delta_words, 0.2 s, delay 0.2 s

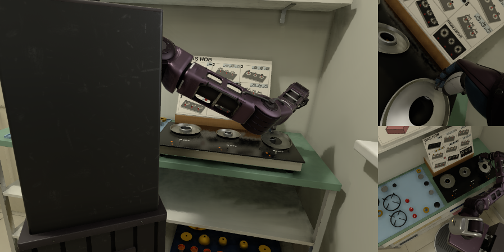R 355 316 920, -1 100 4, -9 -4 100, 0, tips 13 35 104, 19 45 105, 5 46 105, -8 34 49, -18 33 44. Base. Camera 417, 2 33 94, 100 -6 0

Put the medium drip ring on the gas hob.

R left 3 up 4 away 24 tipaway 1t502516493i499492497m499493497r499502498l500501499 B500500500
